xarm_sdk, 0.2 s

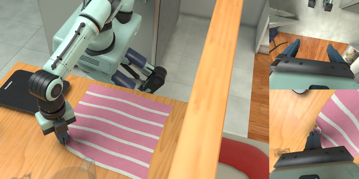R 10 -663 783, 2 3 -100, 65 76 3, 3. L 362 -32 979, 0 0 -100, 0 100 0, 94. Camera 374 -1123 1555, -21 67 -72, 95 31 1
right.set_servo_cartesian([10.5, -663.4, 782.5, 178.1, 0.0, 139.1])
right.set_gripper_position(25)
left.set_servo_cartesian([362.2, -32.5, 979.4, 180.0, 0.0, -180.0])
left.set_gripper_position(850)

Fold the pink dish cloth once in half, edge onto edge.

right.set_servo_cartesian([7.4, -627.6, 806.8, 178.3, 0.1, 148.5])
right.set_gripper_position(51)
left.set_servo_cartesian([362.0, -32.1, 979.4, 180.0, 0.0, -180.0])
